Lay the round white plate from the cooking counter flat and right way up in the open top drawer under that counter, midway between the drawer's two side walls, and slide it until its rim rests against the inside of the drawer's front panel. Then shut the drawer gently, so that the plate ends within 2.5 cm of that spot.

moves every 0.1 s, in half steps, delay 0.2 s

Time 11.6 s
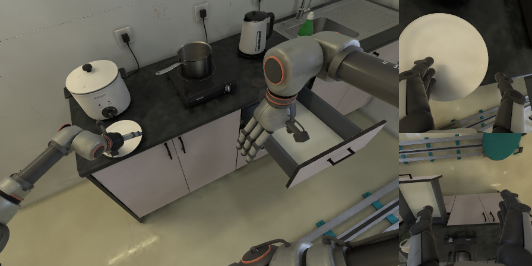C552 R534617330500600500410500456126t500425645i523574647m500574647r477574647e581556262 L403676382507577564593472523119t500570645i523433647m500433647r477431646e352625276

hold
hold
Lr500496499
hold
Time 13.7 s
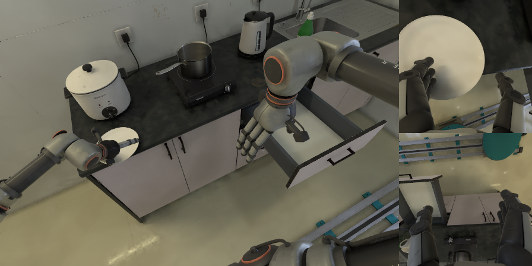C552 R534617331500600500410500456126t500425645i523574647m500574647r477574647e581556262 L401675373507577563593472523119t500570645i523433647m500433647r477432646e345623271

L498500499r500496499
L496496498
L496490498r500497499
L494482499495498497500
L488478501491500495500r500501500
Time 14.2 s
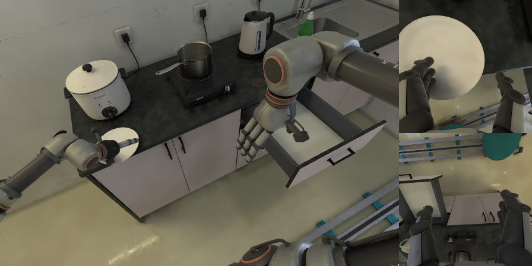C552 R534617331500600500410500456126t500425645i523574647m500574647r477574647e581556262 L401675373508577563593472523119t500570645i523433647m500433647r477431646e345623271

L481476501487500491500r500503501
L470478500483500489500
L462482500481502490500
L456488502481500490500
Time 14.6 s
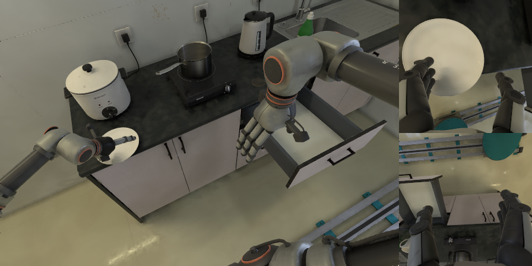C552 R534617330500600500410500456126t500425645i523574647m500574647r477574647e581556262 L398671373510581558592470526119t500570645i523433647m500433647r477431646e345622270

L452494501481500490500
L449498502479500489500
L447502501479500489500
L447506501482500488500
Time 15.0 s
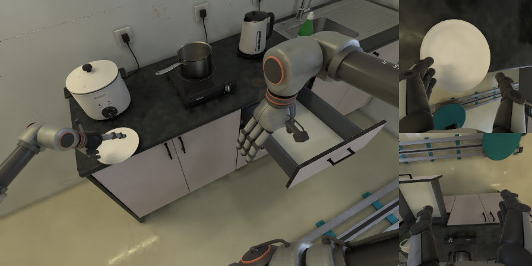C552 R534617330500600500410500456126t500425645i523574647m500574647r477574647e581556262 L389668372517587545589467530119t500570645i523433647m500433647r477432646e344623270

L447510501483500489500
L449512502482500491500
L459512501482500491500
L468512501486500492500
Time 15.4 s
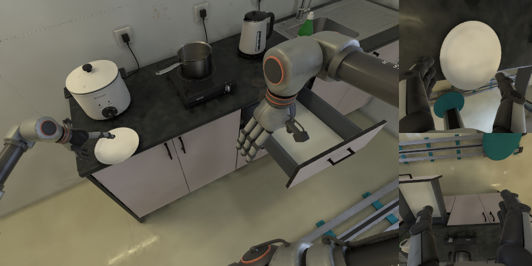C552 R534617330500600500410500456126t500425645i523574647m500574647r477574647e581556262 L377669372526591532586463535119t500570645i523433647m500433647r477432646e347625272

L477510501488500496500
L487506500492500498500
L493504501496500500500
L497502501498500499500
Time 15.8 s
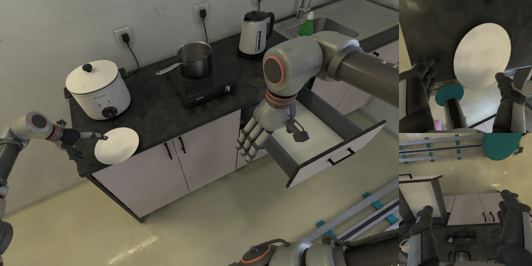C552 R534617331500600500410500456126t500425645i523574647m500574647r477574647e581555262 L370672372532592521584462539119t500570645i523433647m500433647r477432646e354627277

L497500501
hold
L500500500
hold
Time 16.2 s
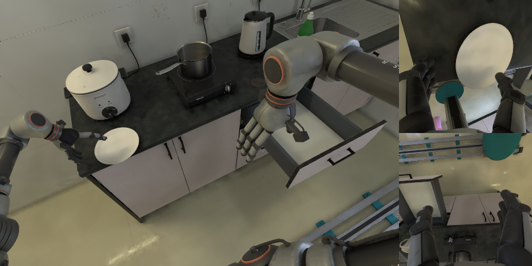C552 R534617331500600500410500456126t500425645i523574647m500574647r477574647e581556262 L369672372533592519583462540119t500570645i523433647m500433647r477432646e356627278

hold
R502500501
R506500506501496503500
R512500511503492506500
R520502518503488511500
R526504523504484514500
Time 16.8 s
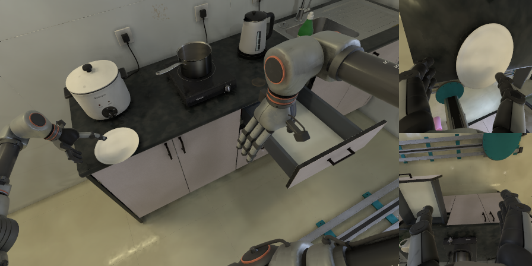C552 R534617331499600500411499455126t500425645i523574647m500574647r477574647e582556262 L369672372533593519583462540119t500570645i523433647m500433647r477432646e356627278

R531506530506480514500
R536510535508476515500
R538516539510472519500
R539524546512468520500
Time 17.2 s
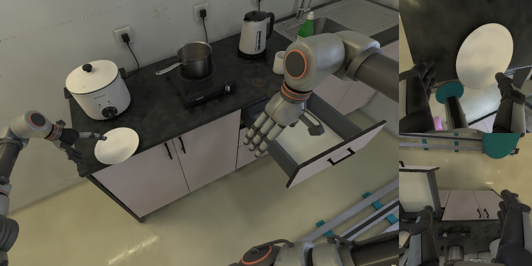C552 R540618336489599503417492445126t500425645i523574647m500574647r477574647e590565264 L369672372533593519583462540119t500570645i523433647m500433647r477432646e356627278

R538532552514466521500e548588533
R532542555516462522500
R522550561516458520500e536602551
R510558566519454519500e527608564
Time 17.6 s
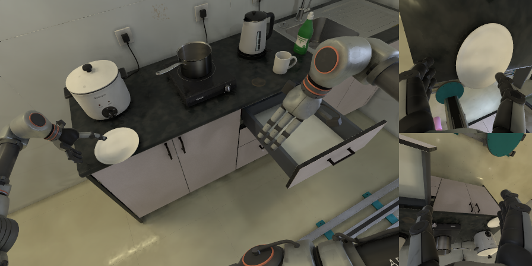C552 R548623346472596506435486425126t500425645i523574647m500574647r477574647e602582269 L369672372533593519583462540119t500570645i523433647m500433647r477432646e356627278

R496566571522450518500e514610571
R479572573523446517500e499608579
R460574576526444516500e482604588
R438572578526442514500
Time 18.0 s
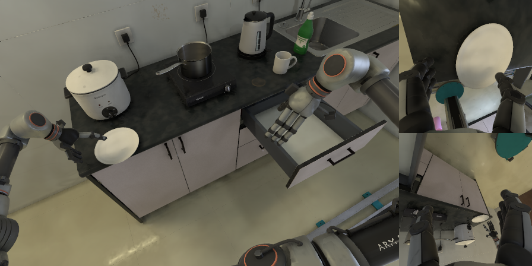C552 R551636361454589506468490406126t500425645i523574647m500574647r477574647e608606283 L369672372533593519583462540119t500570645i523433647m500433647r477432646e356627278

R418566574528440511500e452584599
R399560571531438510500e437568598
R382550564534436509500e422554599
R370540557535434507500e410542597
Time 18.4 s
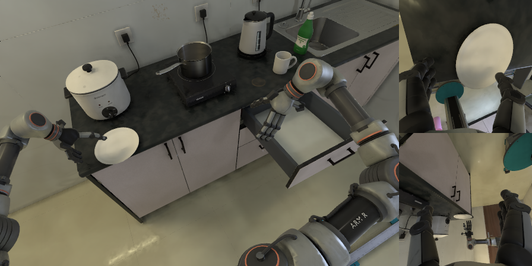C552 R538651377443582499513508401126t500425645i523574647m500574647r477574647e600628304 L369672373533593519583462540119t500570645i523433647m500433647r477432646e356627278

R362528551537434504500e401526592
R358518542538436502500e396510585
R356506532537436499500
R359494522535438498500e390486566
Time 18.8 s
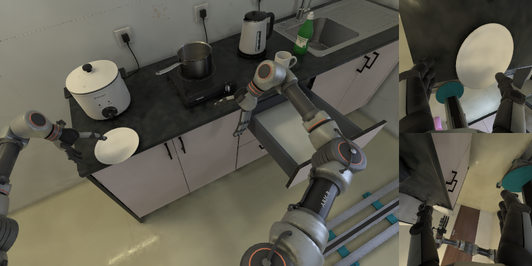C552 R510661391441580489558533426126t500425645i523574647m500574647r477574647e580637326 L369672373533593519584462540119t500570645i523433647m500433647r477432646e356626278

R365488514536440496500
R375480508534444496500e398468543
R385476502532448495500 Le498490499
R399474498531454494500
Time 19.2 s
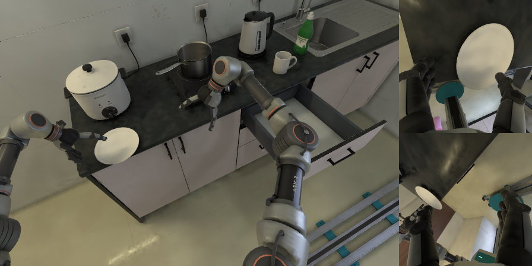C552 R479661397449585484585546473126t500425645i523574647m500574647r477574647e555635341 L369672372533593519583462540119t500570645i523433647m500433647r477432646e356628278

R411474493528458494500
R425480492524462493500
R435480495522468493500
R448482495516476495500
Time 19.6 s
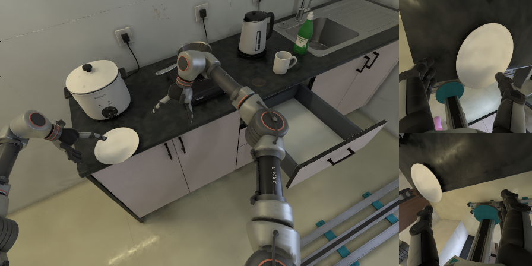C552 R456655396459590486589543516126t500425645i523574647m500574647r477574647e535627347 L369672372533593519583462540119t500570645i523433647m500433647r477432646e356627278

R463484494514482496500
R476488494509486496500
R486494497505492498500
hold
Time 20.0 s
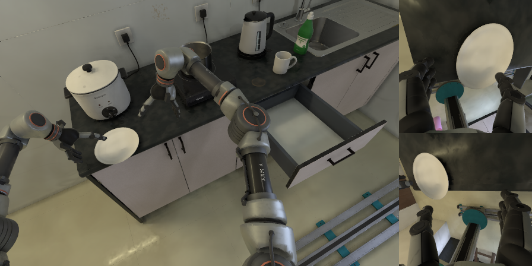C552 R444651396466593491585535540126t500425645i523574647m500574647r477574647e523621348 L369672372533593519583462540119t500570645i523433647m500433647r477432646e356627278

hold
Lr500501500
Rt500506500i500494500m500494500r500494500 Lt500494500i500505500m500505500r500507500
R496502500t500511500i500489500m500489500r500489500 Lt500489500i500511500m500511500r500512500
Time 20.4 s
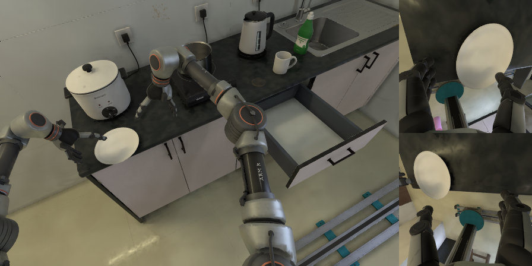C552 R442650395467594492584534543126t500425645i523574647m500574647r477574647e521620348 L369672372533593519583462540119t500570645i523433647m500433647r477432646e356627278

R487508500t500511500i500489500m500489500r500489500 Lt500489500i500511500m500511500r500512500
R478512499t500509499i500489499m500490499r500490499 Lt500492500i500511500m500511500r500512500
R469518499497500501500t500507499i500489499m500489499r500489499 Lt500494500i500511500m500511500r500512500
R460524499t500506500i500489500m500489500r500489500 Lt500495499i500511500m500511500r500512500
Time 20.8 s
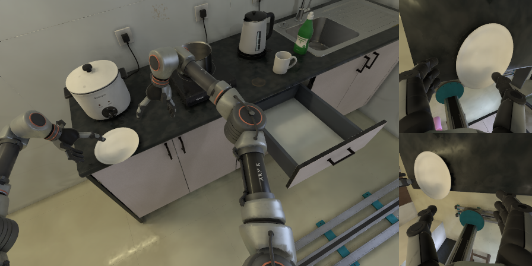C552 R441651395467594492584534543112t500434646i523563647m500563647r477563647e520621348 L369672372533593519583462540101t500561645i523442647m500442647r477443647e356627278

R454528498t500506500i500488500m500488500r500488500 Lt500494499i500511500m500511500r500512500
R454530498t500507500i500487500m500487500r500487500 Lt500492499i500511500m500511500r500512500
R455532499499500502500t500509500i500488500m500488500r500488500 Lt500491500i500512500m500512500r500512500
R459532501497500501500t500510500i500488500m500488500r500488500 L500502500t500490500i500512500m500512500r500511500
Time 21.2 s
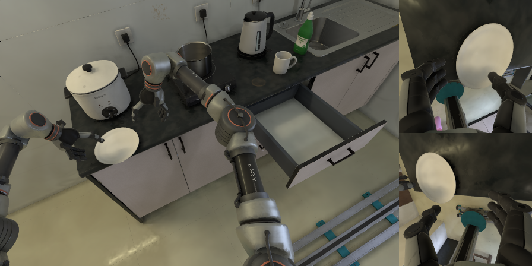C552 R433656395466594490583534543091t500441645i523550647m500550647r477550647e513623347 L369672372533593519583462540081t500554645i523455647m500455647r477457647e356627278

R462532500t500510499i500488500m500488500r500488500 L500504500t500489500i500505500m500505500r500505500
R463534496t500510499i500494500m500490500r500490500 L500506500t500490500i500506500m500506500r500504500
R466536496499500502500t500510500i500495500m500495500r500495500 L500510500t500488500r500502500
R471534496t500510500i500496500m500497500r500497500 L501512503t500499500i500502500m500502500r500501500
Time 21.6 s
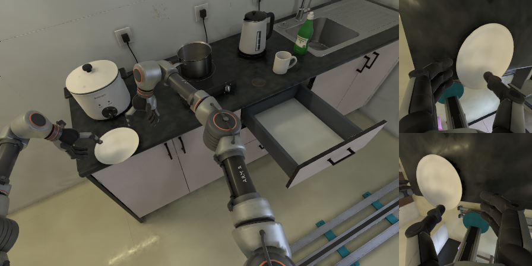C552 R423663395466593489583535543066t500451645i523535647m500535647r477535647e503625346 L369673372533593519583462540058t500544645i523468647m500468647r477470647e356627278

R472536497t500512500m500498500r500498500 L501514503t500492499i500506499m500506499r500505499
R474536498499502502500t500502500 L500516500t500498500i500501500m500501500r500501500
R479532498497502501500t500512498i500493499m500493499r500493499 L501518498t500495500
R483530498t500504500i500499500m500499500r500499500 L500518500t500495500i500501500m500501500r500501500
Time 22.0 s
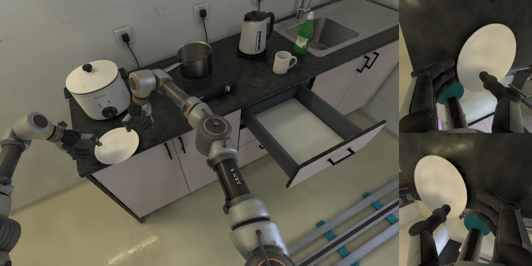C552 R416671394466593488583536542049t500462645i523529647m500529647r477529647e497629345 L369675373533593519583462540047t500536645i523471647m500471647r477472646e356628278

R485528499t500505500i500501500m500501500r500501500 L499516502t500486497i500506498m500506498r500506499
R489524499 L502514501t500498500i500499500m500499500r500499500
R492518498 L502512501
R495514497 L500510500
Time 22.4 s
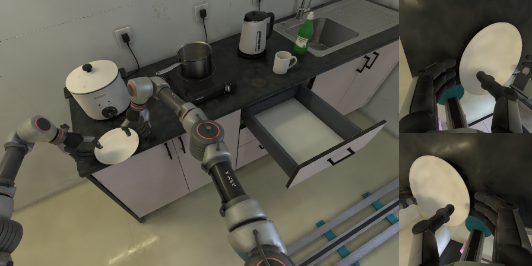C552 R412678393465593487583537541040t500469645i523527646m500527646r477527646e492632343 L369679373533593519583462540037t500529644i523474646m500474646r477475646e356630278

R496508498 L500508500
R498504499
R500502500 L500502500
hold
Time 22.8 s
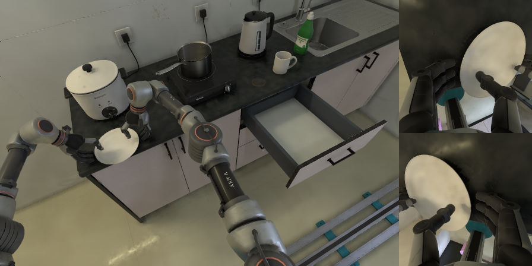C552 R411681393465593487583537541040t500470645i523528646m500528646r477528646e491634343 L369681373533593519583462540040t500529645i523472647m500472647r477472646e356631278

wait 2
R500502500 L500502500
R498504499 L502502501
R496504500 L502502501
R496504500 L504502502
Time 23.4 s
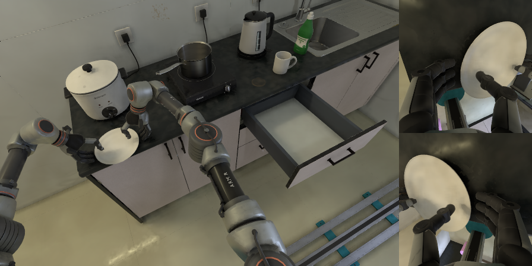C552 R411682393465593487583537541040t500470645i523528646m500528646r477528646e491634343 L369682373533593519583462540040t500530645i523472647m500472647r477472646e356632278

R493502496 L505502503
R491500495 L510500503
R491500495 L511500506
R491500495 L509500505
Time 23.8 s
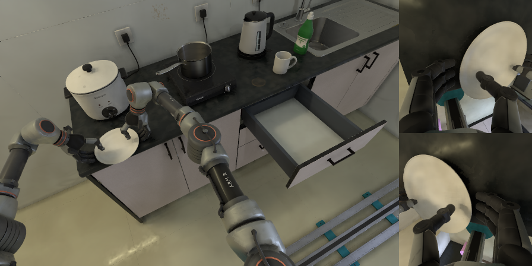C552 R410682393465593487583537541040t500470645i523528646m500528646r477528646e490634342 L370682373533593519583462540040t500530645i523472647m500472647r477472646e357632279

R491502495 L509500505
R491502495 L509500505
R493500496 L509500505
R493500496 L507502504
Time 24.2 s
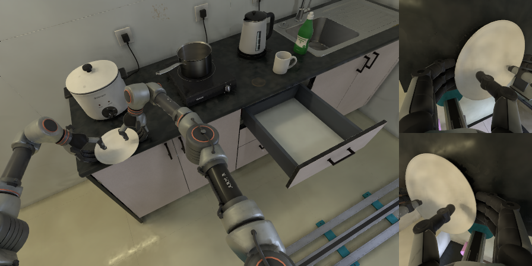C552 R408682391465593487583537541040t500470645i523528646m500528646r477528646e488634342 L372682374533593519583462540040t500530645i523472647m500472647r477472646e359632280

R494500499 L505502503
R494500499 L505500503
hold
R496498498 L502498501
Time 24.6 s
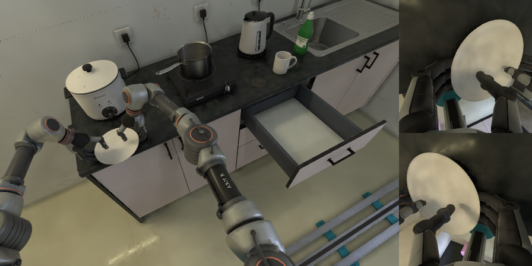C552 R406682391465593487583537541041t500470645i523528646m500529647r477528646e487634341 L374682375533593519583462540041t500530645i523472647m500471647r477472646e360632280

L502496501
R498496499m500498500 L502494501m500502499
R498492499m500497500 L502492501i500501499
R500490500 L501492498m500503499
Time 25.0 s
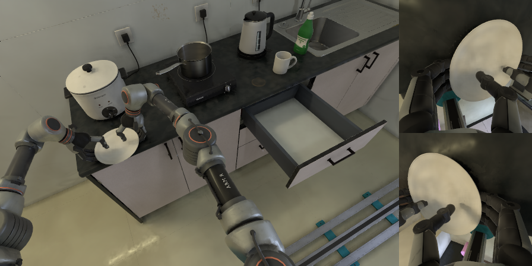C552 R406682391465593487583537541043t500470645i523529647m500530647r477529646e486634341 L374682375533593519583462540042t500530645i523471647m500470647r477472647e360632281

R500490500i500499500 L501490498i500502499m500504499
R500490500m500496499 L500490500
R501492498m500496499 L500492500m500504499
R501494498m500495499 L500494500
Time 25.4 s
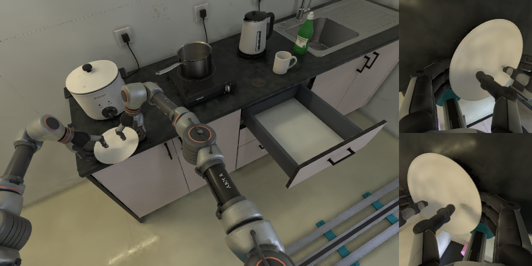C552 R406681391465593487583537541043t500470645i523529647m500530647r477529647e486633341 L374680375533593519583462540042t500530645i523471646m500470647r477471647e360631281

Li500502500m500505499
Rm500495499 Lm500505500
hold
L503498499
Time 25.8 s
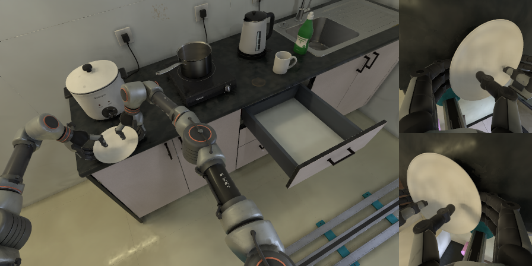C552 R406680391465593487583537541042t500470645i523529647m500530647r477529647e486633341 L374679375533593519583462540041t500530645i523471646m500470646r477471647e361630281

Rm500495499
Rm500494499r500499500
Li500501500m500505499
hold
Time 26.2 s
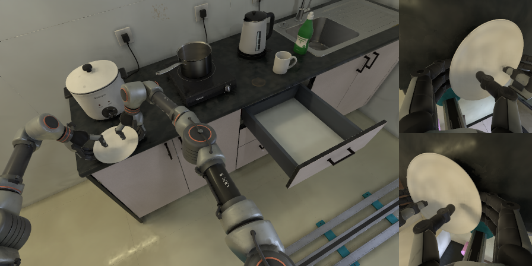C552 R406680391465593487583537541042t500470645i523529647m500529647r477529647e486633341 L374679375533593519583462540041t500530645i523472646m500471647r477471647e360630281

R499498497m500494499
R499496497r500499500 L501498498
R499496497 L501496498i500501501
R500492496m500494499 L503492499
R501490494 L504490497
R502486492m500493499 L506488494i500500499m500506498
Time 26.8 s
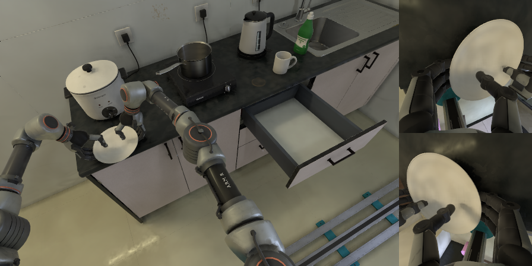C552 R406679390465593487583537541041t500470645i523529647m500529647r477529647e487632341 L374679375533593519583462540041t500530645i523472647m500471647r477471647e360630280

R503484490 L506484489i500500499
R507482488 L508482486
R509482482 L509482482498500499500
R514482474 L514482474m500505499
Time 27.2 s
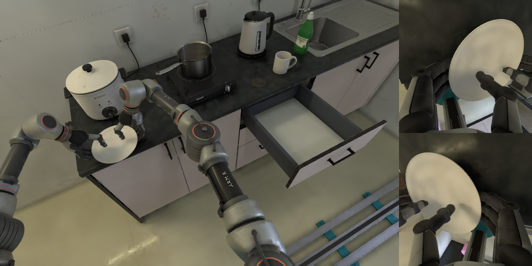C552 R407676389465593487583537541040t500470645i523529647m500528647r477528647e489632342 L375676374532593519583462540040t500530645i523472647m500472646r477471647e357629279

R515482467498498499500 L515482467
R519482460m500495498 L519482460
R523482453 L523484453
R526486446497500501500 L528488447
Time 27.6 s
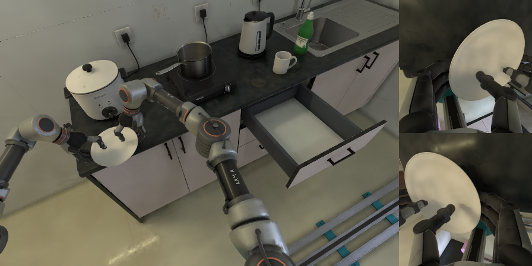C552 R410673383466593487583537542040t500470645i523529647m500528647r477528647e497631345 L378673367532593519583463540040t500530645i523472646m500472646r477472647e350627274

R526490443m500496499 L530490444
R528494438 L531492437496502498500
R531494433 L533494434m500505500
R534494432496500498500m500496499 L534494432
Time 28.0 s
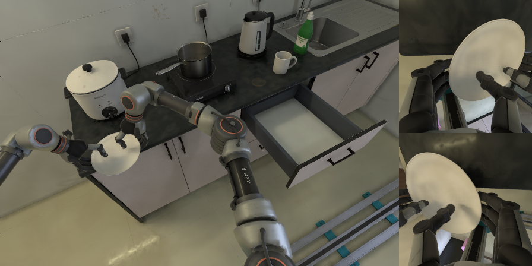C552 R415670371465593487583537541040t500470645i523529647m500528646r477528647e509632347 L384670355532593519583463540040t500530645i523472646m500472646r477472647e340625266

R535496430 L535494430
R535498430 L537498427
R535500430m500496500 L539502428496500498500m500505499e474492468
R536500428 L536502428
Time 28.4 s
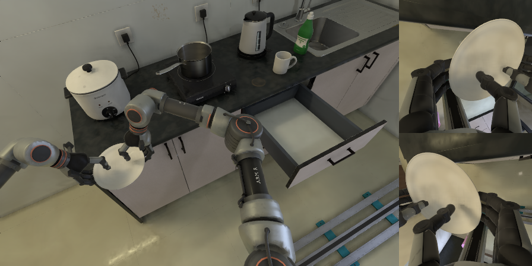C552 R423669355466593486584537541041t500470645i523529647m500528646r477528647e521633348 L391669340533593518583462540040t500530645i523472646m500472647r477472647e332625258

R535502426 L533502429
R532506431496498498500 L531506433
R528502438m500495499 L528506440
R525502445 L526506446
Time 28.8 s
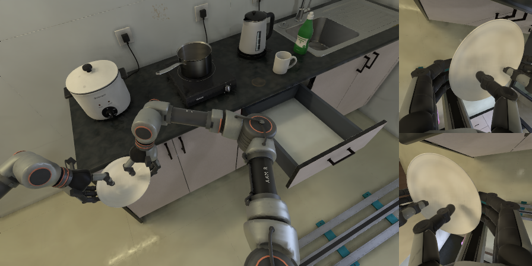C552 R430670339466593486583537541041t500470645i523529647m500529647r477528647e531633347 L399670324533593518583462541040t500530645i523472646m500472647r477472647e327623251

R521504452498500499500 L525504452
R519504460 L522502459m500505498
R515504467 L517502468
R511502474 L512502477498500499500e498494495
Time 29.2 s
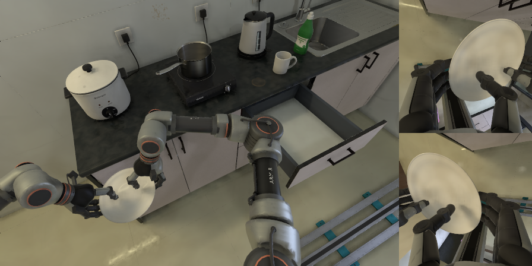C552 R436670328466593485584537541041t500470645i523529647m500529647r477528647e536634347 L404671313533593518583462541040t500530645i523472646m500472647r477472647e324624246

R509502482 L508502484m500504499
R506500489498500499500 L506498489
R503498495 L503496495498500499500
R500500496 L502500496
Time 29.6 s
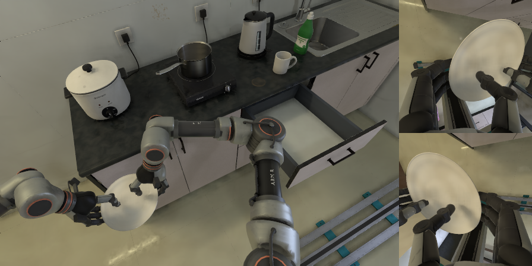C552 R438671323466593485584537541041t500470645i523529647m500528647r477528647e538635346 L407671308534593517583462541040t500530645i523472646m500472646r477472647e323623245

L501500498
R500500500
hold
hold
hold
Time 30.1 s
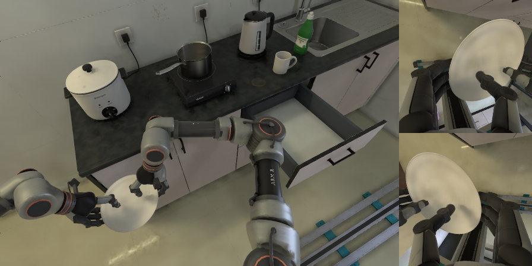C552 R439671322467593484584537540041t500470645i523529647m500528647r477528647e538635346 L407671307534593516583462541040t500530645i523472646m500472646r477472647e323623244

B500499500
B500498500
Rm500496498 Lm500504500 B500496500
B500495500
B500493500
B500492500
